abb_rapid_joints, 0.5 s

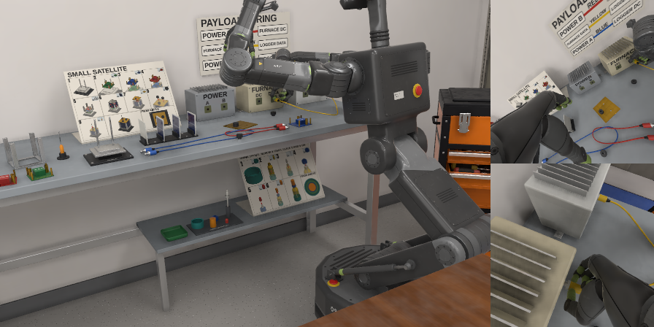R joints 95 6 -80 54 -117 94 -23, 682 -46 841, 41 40 -82, -16 -85 -50, 4, tips 17 33 107, 18 58 109, 6 45 63, -10 44 55, -22 42 51. L joints 118 62 -60 109 86 -105 44, 452 300 1112, 0 0 -100, -100 1 0, 96, tips 15 12 123, 21 -106 124, 4 -106 125, -13 -107 122, -28 -104 102. Torso joints 180. Base. Camera -1069 1425 1341, 76 -56 -33, -60 -80 -4
T_ROB_R: MoveAbsJ [94.8,6.2,-80.0,54.2,-116.9,93.6,-23.0], vmax, fine, tool0;
T_ROB_R: g_MoveTo 3.9;
T_ROB_R: Set_thumb [16.6,33.0,106.5];
T_ROB_R: Set_index [18.1,58.3,108.5];
T_ROB_R: Set_middle [6.4,45.4,62.8];
T_ROB_R: Set_ring [-9.9,43.6,55.3];
T_ROB_R: Set_little [-21.7,42.1,50.7];
T_ROB_L: MoveAbsJ [117.5,62.1,-59.9,109.4,86.1,-104.9,44.2], vmax, fine, tool0;
T_ROB_L: g_MoveTo 96.0;
T_ROB_L: Set_thumb [15.0,12.0,123.1];
T_ROB_L: Set_index [21.1,-105.7,124.2];
T_ROB_L: Set_middle [4.0,-106.2,125.3];
T_ROB_L: Set_ring [-12.6,-106.9,121.5];
T_ROB_L: Set_little [-28.2,-104.4,102.2];
Set_torso [180.3];
Set_base [0.0,0.0,0.0];

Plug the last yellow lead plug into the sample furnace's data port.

T_ROB_R: MoveAbsJ [95.2,5.2,-80.0,51.2,-116.9,92.9,-24.7], vmax, fine, tool0;
T_ROB_R: g_MoveTo 0.0;
T_ROB_R: Set_thumb [19.6,50.0,97.5];
T_ROB_R: Set_index [22.1,40.2,96.5];
T_ROB_R: Set_ring [-10.1,43.3,55.6];
T_ROB_R: Set_little [-20.9,41.2,51.4];
Set_base [0.3,0.0,0.0];
